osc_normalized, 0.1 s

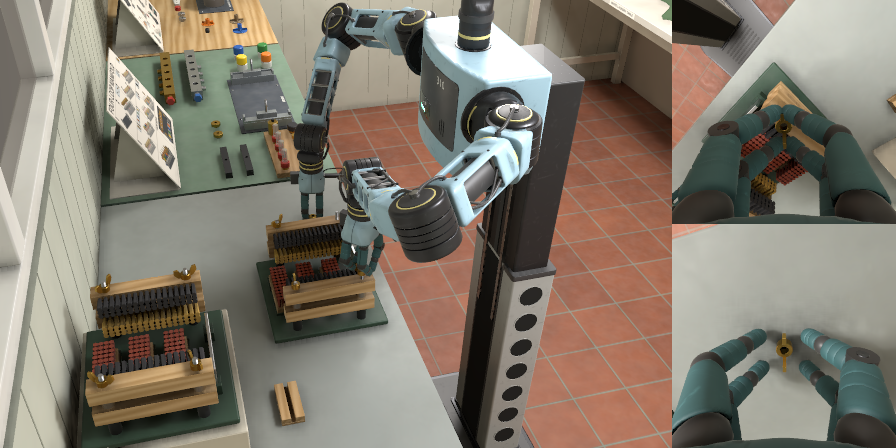R 318 -292 22, 0 0 -100, 23 97 -1, 32, tips 19 -24 131, 19 24 131, -19 24 131, -19 -24 131. L 300 112 160, -1 -1 -100, 71 70 -2, 0, tips 19 5 131, 19 -9 131, -19 -6 130, -19 8 130. Base. Camera 622 1228 1115, -19 -79 -59, -97 24 -1

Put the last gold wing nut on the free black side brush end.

[0.000, 0.000, 0.000, 0.000, 0.000, 0.000, 0.62, 0.000, 0.000, 0.000, 0.000, 0.000, 0.000, 0.000, 0.000, 0.000, 0.000, 0.000, 0.000, 0.000, 0.000, 0.000, 0.000, 0.000, 0.000, 1.00, 0.000, 0.000, 0.000, 0.000, 0.000, 0.000, 0.000, 0.000, 0.000, 0.000, 0.000, 0.000, 0.000, 0.000, 0.000]
